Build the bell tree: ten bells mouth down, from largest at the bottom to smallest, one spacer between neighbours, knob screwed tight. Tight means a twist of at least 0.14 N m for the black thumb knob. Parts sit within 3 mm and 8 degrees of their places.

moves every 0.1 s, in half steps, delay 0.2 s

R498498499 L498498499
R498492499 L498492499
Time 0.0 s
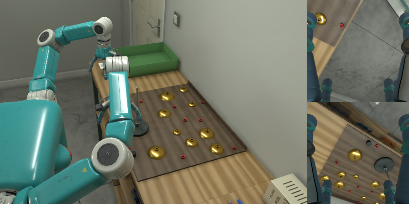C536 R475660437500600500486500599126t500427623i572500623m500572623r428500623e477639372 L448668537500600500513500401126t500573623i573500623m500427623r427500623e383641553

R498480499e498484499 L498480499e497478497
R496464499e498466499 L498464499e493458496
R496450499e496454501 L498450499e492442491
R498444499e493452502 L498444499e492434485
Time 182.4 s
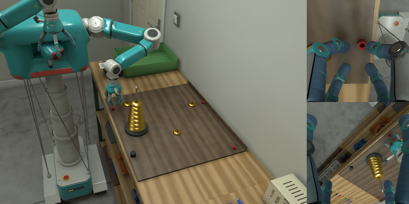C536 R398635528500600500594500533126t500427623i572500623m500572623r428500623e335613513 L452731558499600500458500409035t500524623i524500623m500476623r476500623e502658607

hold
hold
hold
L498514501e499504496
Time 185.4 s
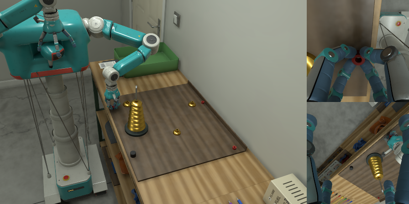C536 R398635528500600500594500533126t500427623i572500623m500572623r428500623e335613513 L451739558500600500458500409012t500513622i512500623m500488622r487500623e501663605

L525408470
L530406467
L533406466
L533404466
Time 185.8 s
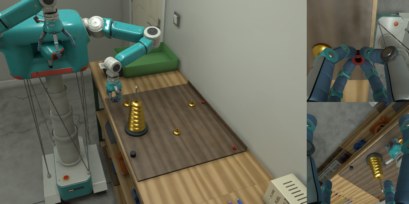C536 R398635528500600500594500533126t500427623i572500623m500572623r428500623e335613513 L455722554500600500458500409012t500513622i512500623m500487622r487500623e503653606

L531402465
L532402468e495452495
L532404468
L533404466
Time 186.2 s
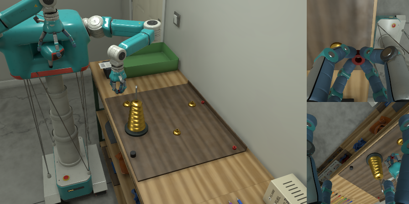C536 R398635528500600500594500533126t500427623i572500623m500572623r428500623e335613513 L462702546500600500458500409012t500513622i512500623m500487622r487500623e503643606

L536404462
L539410459
L540420455
L546442449
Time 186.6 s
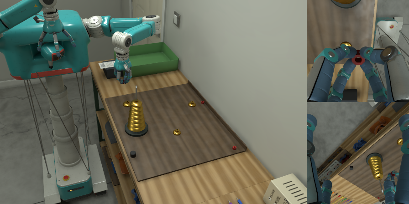C536 R398635528500600500594500533126t500427623i572500623m500572623r428500623e335614513 L469681538499600500458500409012t500513622i512500623m500487622r487500623e501635603

L551466444
L550494450
L541512460
L526520476
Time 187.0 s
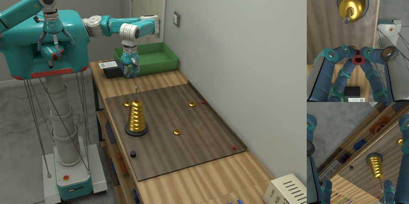C536 R398635528500600500594500533126t500427623i572500623m500572623r428500623e335614513 L479669527499600500458500409012t500513622i512500623m500487622r487500623e499633595

L512518489498498499500
L503510497
hold
hold
